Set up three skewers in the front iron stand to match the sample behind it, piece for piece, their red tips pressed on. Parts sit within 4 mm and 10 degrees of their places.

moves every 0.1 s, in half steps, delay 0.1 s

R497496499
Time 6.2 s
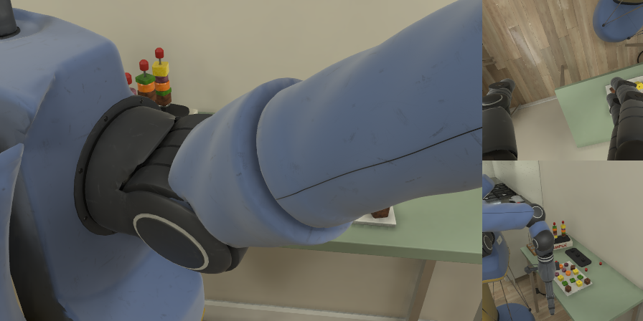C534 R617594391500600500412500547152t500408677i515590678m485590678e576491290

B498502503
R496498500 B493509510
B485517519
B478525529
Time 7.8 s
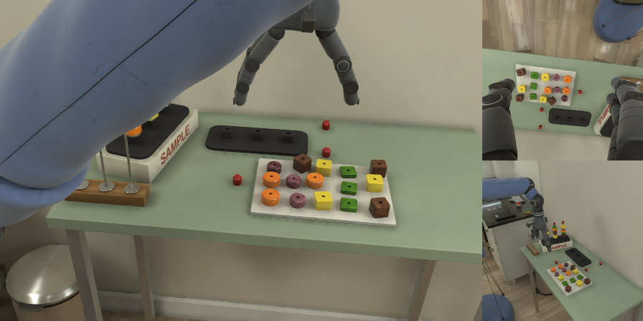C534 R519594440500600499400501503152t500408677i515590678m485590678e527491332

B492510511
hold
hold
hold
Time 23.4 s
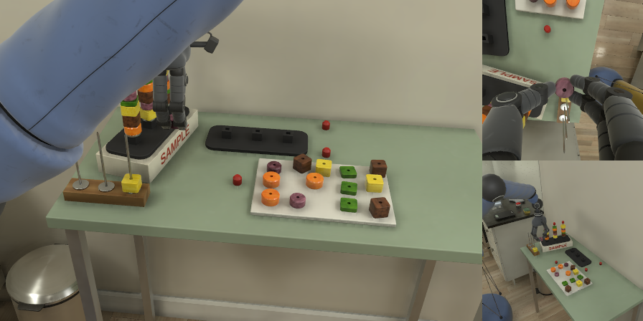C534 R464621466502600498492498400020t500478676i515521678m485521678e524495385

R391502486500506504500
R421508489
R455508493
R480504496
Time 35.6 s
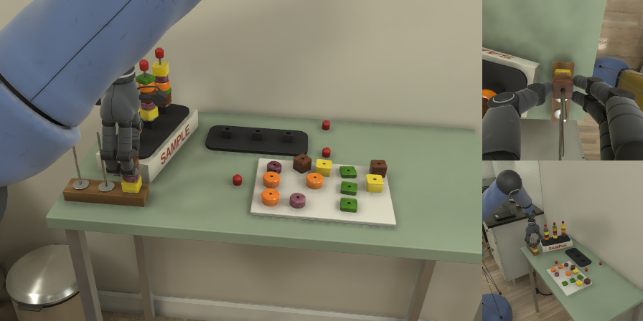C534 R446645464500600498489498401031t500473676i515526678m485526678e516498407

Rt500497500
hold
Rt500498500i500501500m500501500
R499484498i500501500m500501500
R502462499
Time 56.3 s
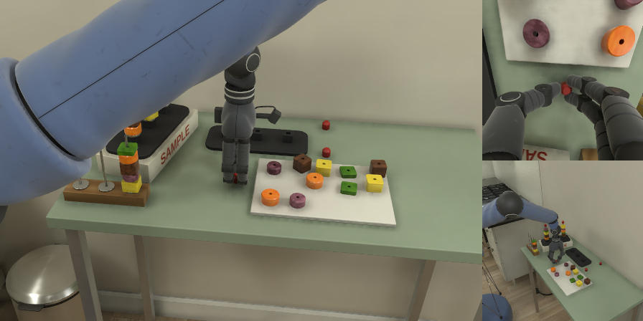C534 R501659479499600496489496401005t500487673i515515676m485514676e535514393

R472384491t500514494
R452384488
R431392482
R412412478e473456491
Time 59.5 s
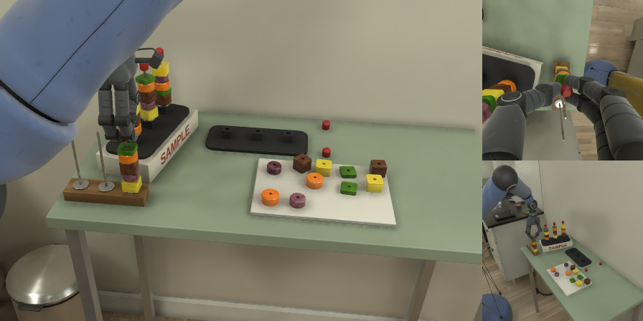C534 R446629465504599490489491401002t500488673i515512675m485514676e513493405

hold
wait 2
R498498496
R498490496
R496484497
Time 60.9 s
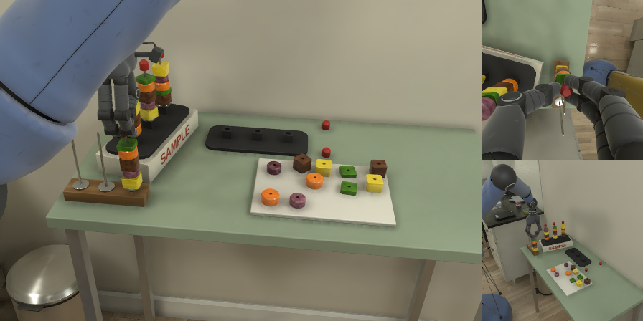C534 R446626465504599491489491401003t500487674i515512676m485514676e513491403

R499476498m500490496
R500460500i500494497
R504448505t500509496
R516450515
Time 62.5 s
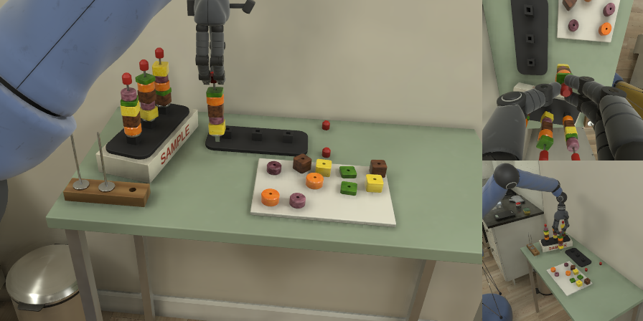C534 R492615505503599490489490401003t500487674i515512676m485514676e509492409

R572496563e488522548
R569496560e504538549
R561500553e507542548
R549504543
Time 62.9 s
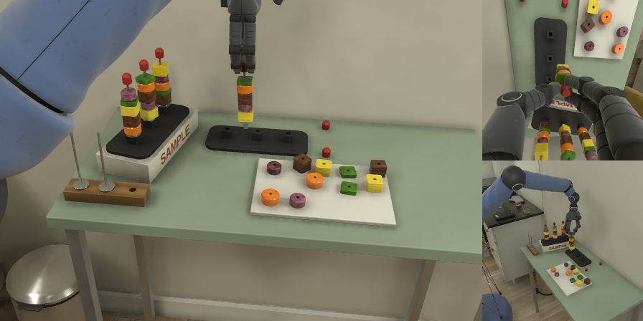C534 R508615519503599490489490401003t500487674i515512676m485514676e509497419

R532506529
R517506516
R506510504
R500514500
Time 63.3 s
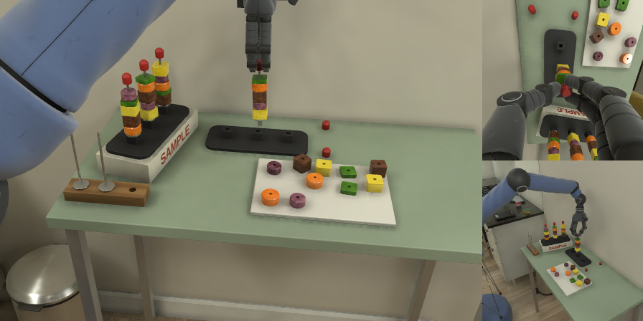C534 R513617523503599490489490401003t500487674i515512676m485514676e507500423

R499514498i500494498m500489495
R497510499
hold
hold
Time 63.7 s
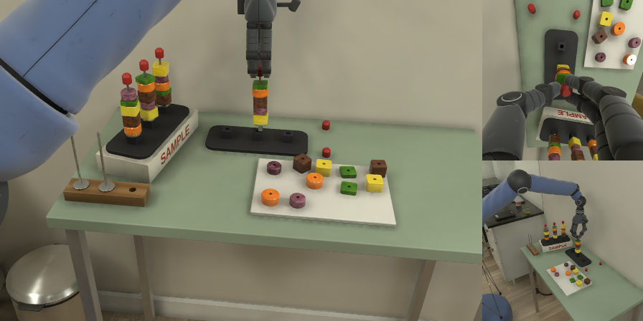C534 R513621523504599490489491401003t500487674i515512676m485514676e508501423

hold
hold
hold
R494500501
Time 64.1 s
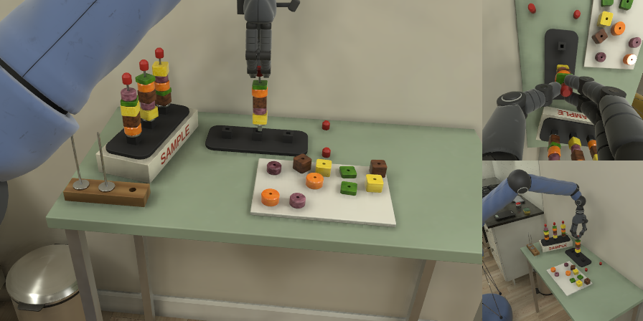C534 R513620523504599491489491401003t500487674i515512676m485514676e508501423

R489502505
R491506504
R494508501
R496508497
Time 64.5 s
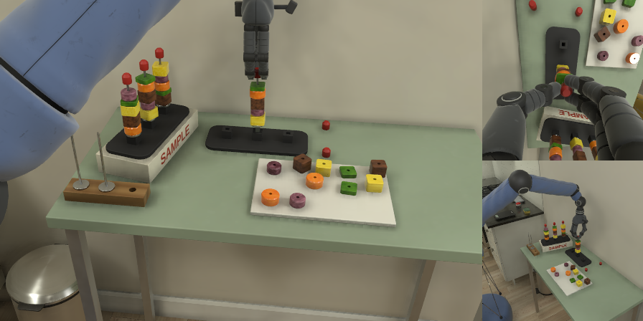C534 R512623525504599490489491401003t500487674i515512676m485514676e508502425

R498508496
hold
R496498497
hold
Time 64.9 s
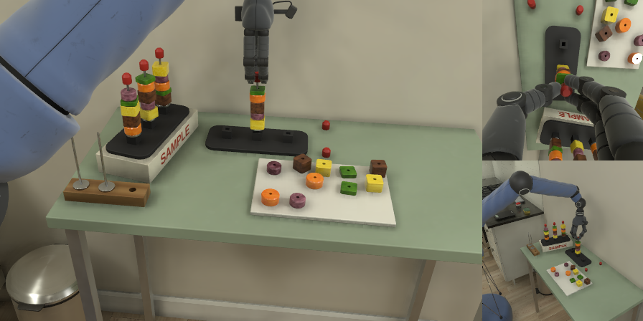C534 R512624524504599490489491401003t500487674i515512676m485514676e508503425

hold
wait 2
R503502492
R507510488
R506516490
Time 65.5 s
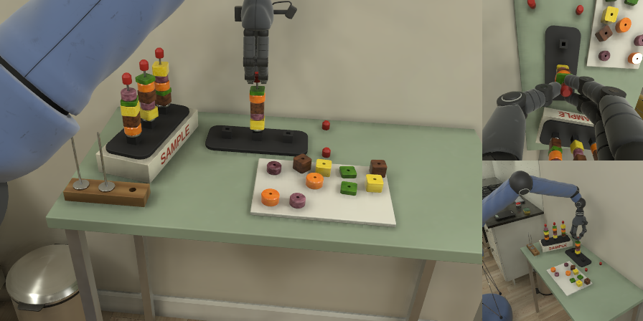C534 R512626524504599490489491401003t500487674i515512676m485514676e510504424

R502516495
R498512496
hold
Rt500511496i500493497m500487496
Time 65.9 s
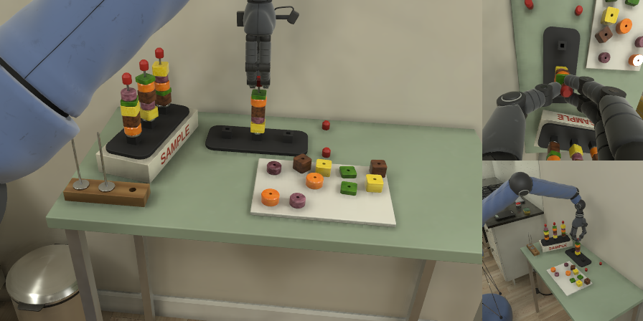C534 R513627523504600491489491401003t500487674i515511676m485514675e510504425

hold
R498512496t500508497i500494498m500490497
Rt500503499i500498500m500496499
Rt500499500i500501500m500501500
Rt500498500i500502500m500502500
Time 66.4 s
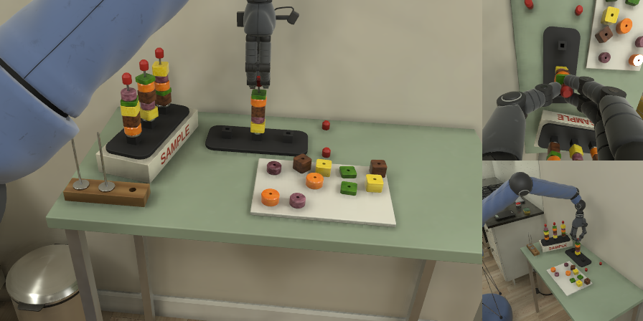C534 R513627523504599491489491401004t500487674i515511676m485515676e510504425

Rt500497500i500504501m500503500
Rt500496500i500505501m500503500
Rt500485501i500517502m500513501
Rt500487502i500519502m500516502
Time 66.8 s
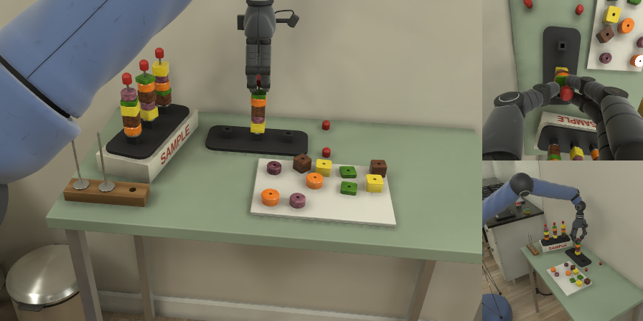C534 R513629523504599490489491401013t500482674i515516676m485519676e510505425

Rt500490501i500515501m500510501
Rt500496501i500505501m500502501
R499492498i500499500
R499472498
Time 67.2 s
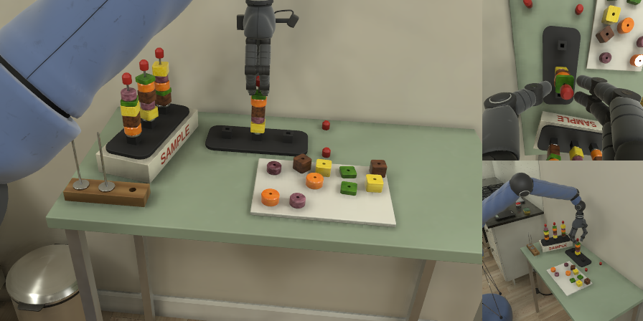C534 R513629523504599490489491401040t500469676i515532678m485531678e510505425

R499448494t500499500
R511436472500494500500e502480472
R526440448502484499500
R544466421503470501500
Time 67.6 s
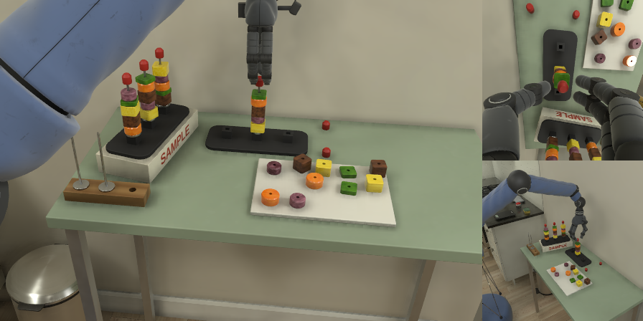C534 R515618519504600491493491401039t500468676i515530678m485530678e512499416

R552492404501460502500
R555508398501454502500
R556516400501450502500
R554530403501446502500e553522412
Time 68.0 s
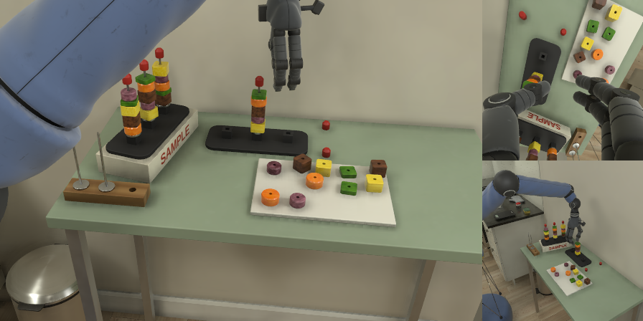C534 R527618499505600495524494403039t500468676i515530678m485530678e523498394

R549544408502446504500
R543564419500448504500
R536580432499450503500
R525594450500454500500
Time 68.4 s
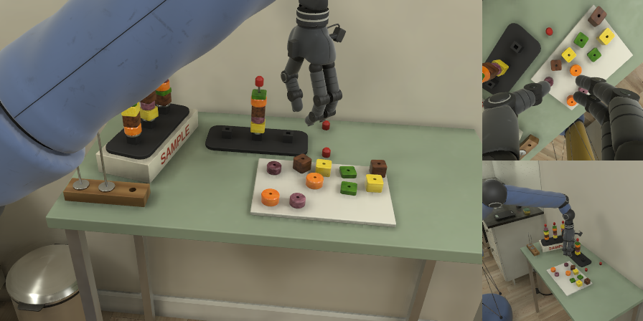C534 R538630480503600498561496421039t500468676i515530678m485530678e533505377

R516598468501460502500
R507582481501472502500
R500558491500484500500
R498526496
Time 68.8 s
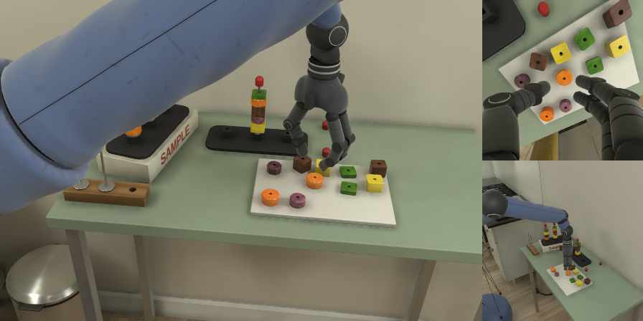C534 R542650474502600498580498440039t500468676i515530678m485530678e538513378

hold
hold
R496496497
R497502499
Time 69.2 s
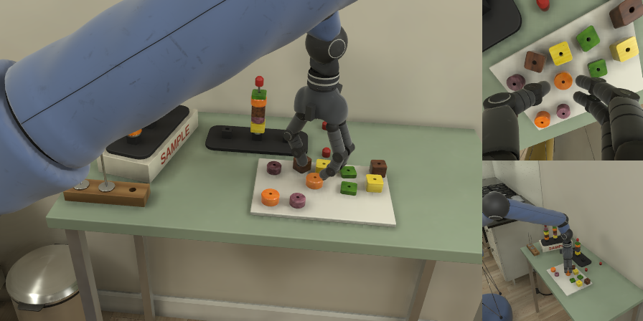C534 R542652474502600498581497441039t500468676i515530678m485530678e538513378

R497518499
R498534496
R497538495
R498530496502500499500
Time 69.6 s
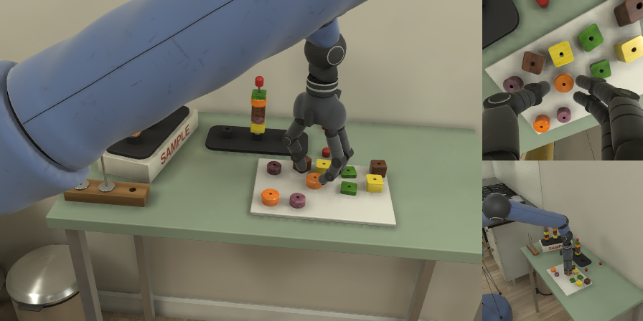C534 R542658474502600498581497441039t500468676i515530678m485530678e540517380

R496514497
R496502497
hold
hold
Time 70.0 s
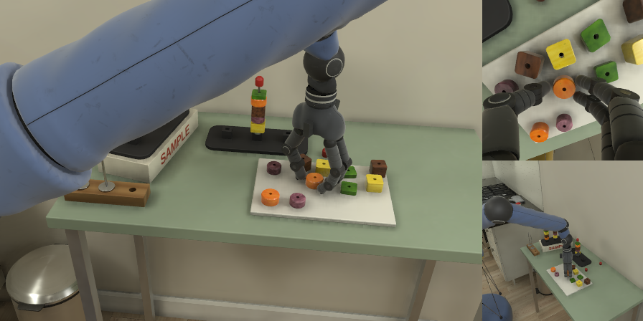C534 R542661474502600499581497441039t500469676i515530678m485530678e541518380

Rt500504501i500495500m500495500
hold
Rt500504500m500495500
Rt500506500i500495500m500495500
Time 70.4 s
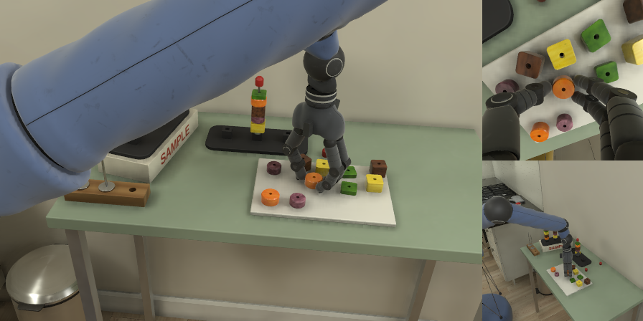C534 R542661474502600499581498441032t500471677i515526678m485525678e541518379

Rm500495500
Rt500501500i500501500m500495500
R498486496t500503498i500498499m500498499
R496458497t500508497i500494498m500496498
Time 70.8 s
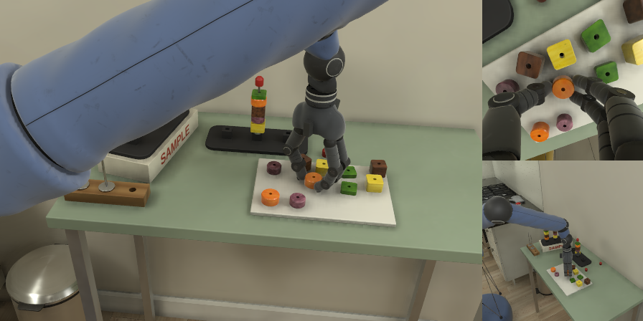C534 R542660474502600499581498441029t500472677i515526678m485522679e541518379

R486422498t500512496i500491497m500493497
R469394495t500509498i500493498m500494498
R446390493500508500500i500492498
R422400491498518501500t500510497m500493498
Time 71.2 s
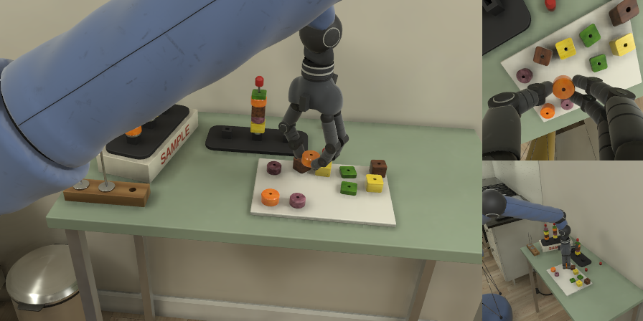C534 R535641473502600499579498439027t500474677i515525678m485522678e536507373

R406418489498524501500t500511496i500491497
R396434490498528501500i500490497m500492497
R385448486498532501500
R379458487499534503500
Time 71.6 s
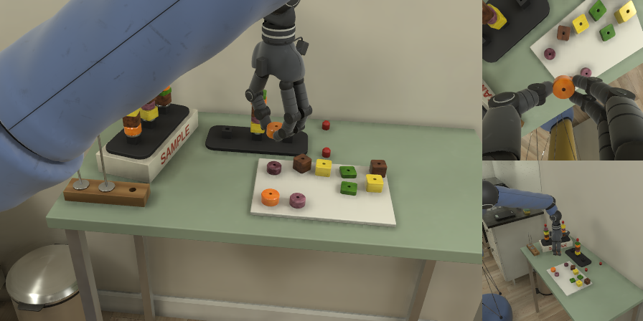C534 R513626471503600499565497424026t500474676i515525678m485522678e531499371

R376466486499536503500
R373474485499536503500
R373480485499538503500
R374484487499538503500
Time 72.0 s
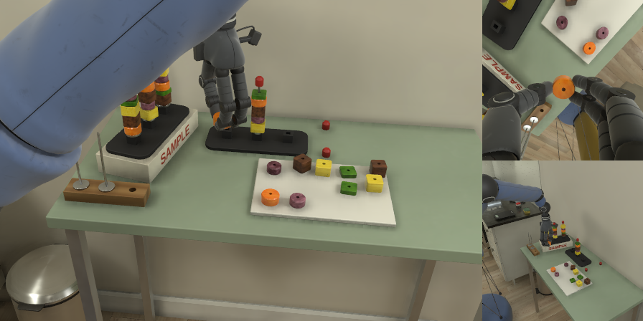C534 R486620468502600499541498409026t500474676i515525678m485521678e526494375

R371488486497538504500
R371490486497538504500
R371494486499536503500
R371496486502534504500e471488551
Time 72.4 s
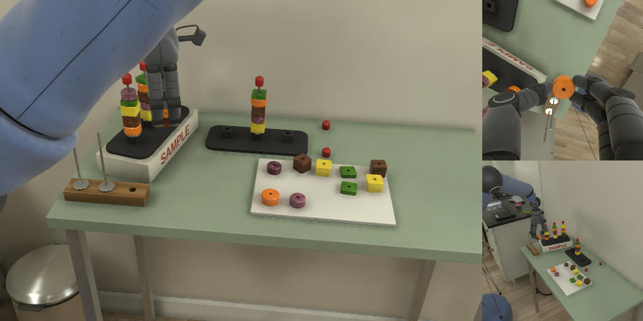C534 R459619465502600497514497401026t500474676i515525678m485521678e517488386

R373496485500532504500e466488554
R373498485500528504500e456484556
R389502486500522504500e467496556
R417508489499516503500e493520554
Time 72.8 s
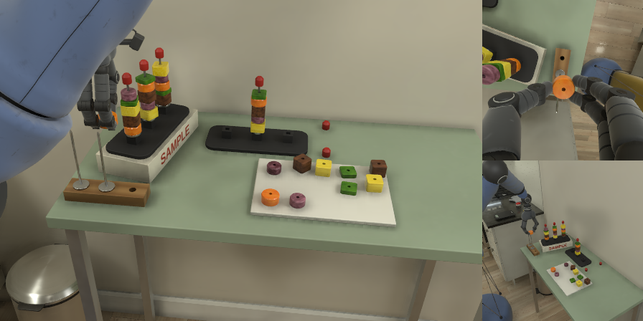C534 R433619463501600498493498400026t500474676i515525678m485521678e506483399

R453510494e514532542
R480506496500502504500e517524516
Rt500509497i500491497m500494498e513512500
Rt500507498i500493498m500495499
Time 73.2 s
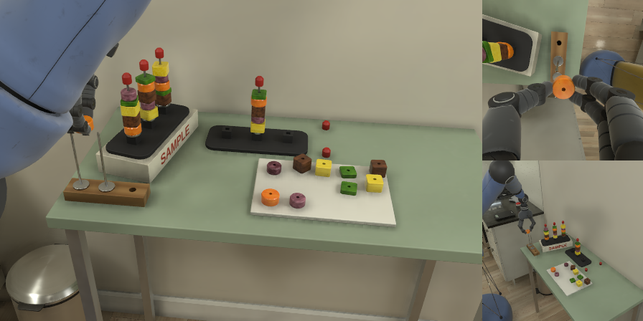C534 R427621462500600498489498401026t500474676i515525678m485521678e507486404

hold
hold
R510502506e526530508
R523504511e543548511
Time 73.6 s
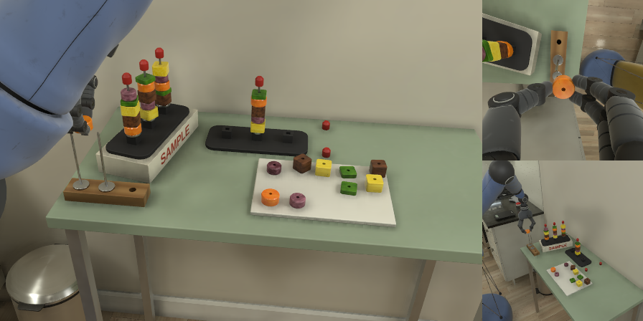C534 R427621463500600498490498401027t500474676i515525678m485522678e508488405

R526508512e537542507
R520510510t500508497i500492498
R509512505
R500516500
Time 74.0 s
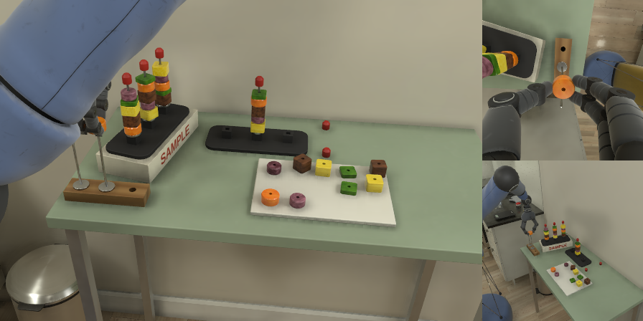C534 R432624465499600498490497401027t500474676i515525678m485522678e513494406

R496526497t500508498
R499538498
R499562498
R497584499e505546553
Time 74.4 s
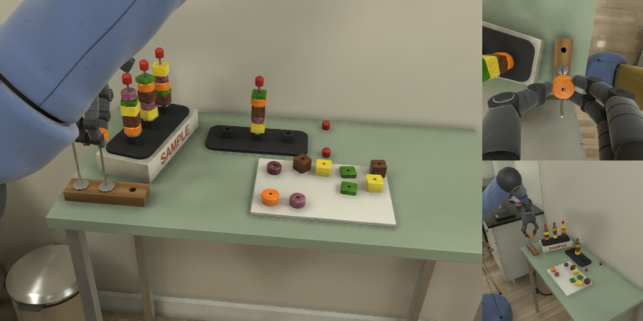C534 R432634465500600497490497401027t500474676i515525678m485522678e513497412

R497592499e505552557
R498588496t500510497i500491498m500493498e504550551
R498566496t500512496i500490497m500492497e505540538
R498540496e506530522
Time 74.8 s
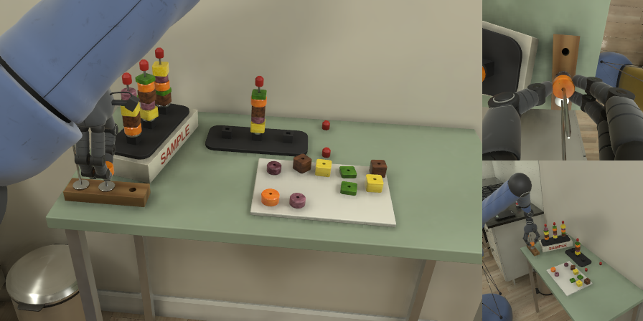C534 R432653465500600497490497401026t500474676i515525678m485521678e512506424

R497516495
R498502496t500509497i500491497m500494498
Rt500508498i500493498m500496499
R497498499500502500500
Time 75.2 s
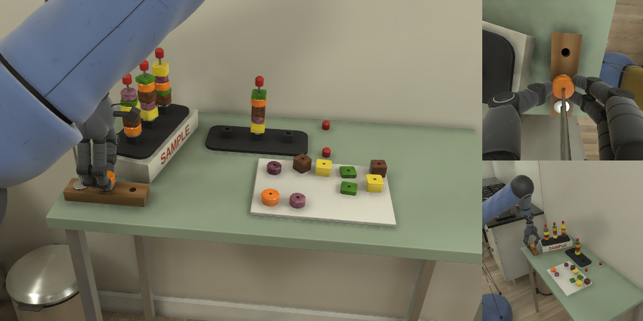C534 R432655465500600498490498401027t500474676i515525678m485521678e512508425

hold
hold
Rt500506498i500495498m500496499
Rt500502500i500498500m500499500
Rt500499500i500501500m500501500
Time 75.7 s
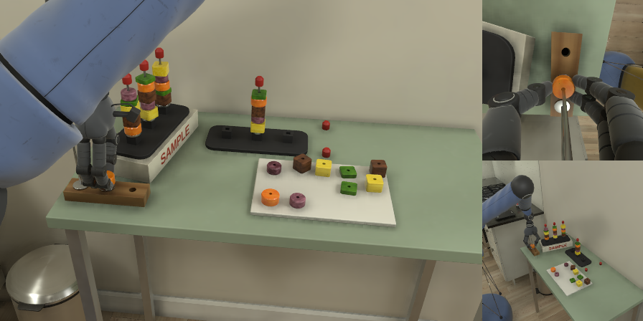C534 R432655465500600498489498401027t500474677i515525678m485522678e512508425

Rt500498500i500502500m500502500
Rt500497500i500503500m500503500
Rt500496500i500504500m500504500
Rt500496500i500504500m500507500
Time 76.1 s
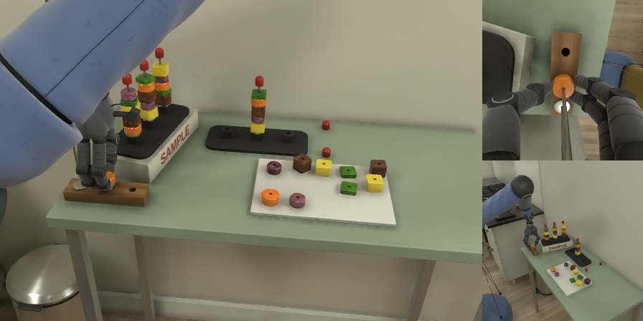C534 R432655465500600498489498401033t500471677i515528678m485524678e512508425

Rm500506500
hold
hold
R499492498
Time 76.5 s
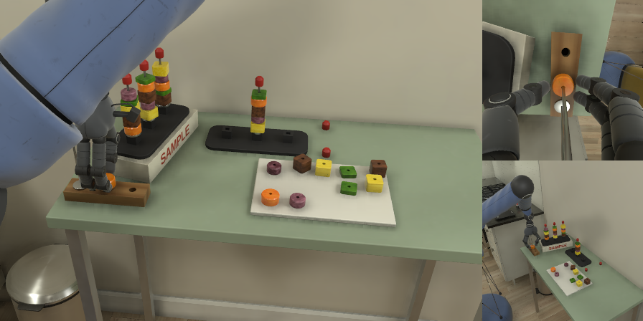C534 R432655465500600498489498401041t500467677i515531678m485530678e512508425

R501472497
R511452499500502500500
R549454505500510500500
R589468511500520500500
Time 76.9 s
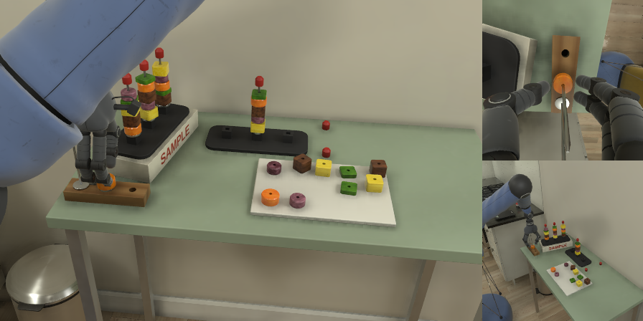C534 R435648466499600498487498401041t500467677i515531678m485531678e517505416

R611484514500526500500e577540419
R616494515499528498500e570548429
R616500515499530498500
R615498514500534496500
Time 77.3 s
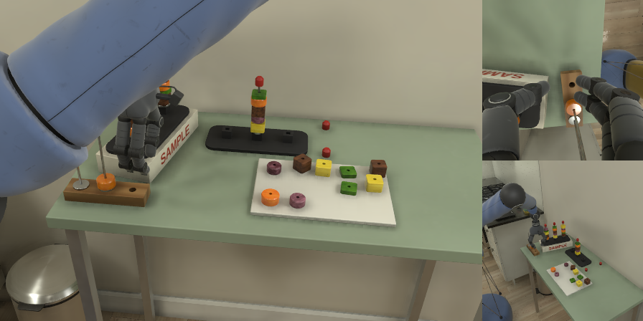C534 R460646469498600498468497405041t500467677i515531678m485531678e533515399

R617496513500536496500
R618498515501538497500
R618500515501540497500
R618498515498540496500e519514460
